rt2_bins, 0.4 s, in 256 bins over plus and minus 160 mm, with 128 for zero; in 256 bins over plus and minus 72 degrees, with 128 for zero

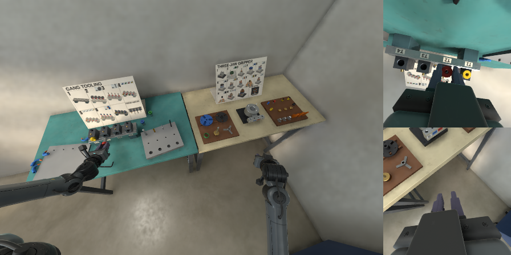R 531 -294 984, 61 -11 -79, -4 -99 11, 20. L 379 608 946, 75 42 -51, -50 87 -2, 27. Base. Head 15 60. Camera 225 17 1674, 49 13 -86, 26 -97 0

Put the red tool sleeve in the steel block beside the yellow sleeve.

0 128 128 128 128 128 128 200 130 130 128 130 127 128 254 128 128 128 128 128
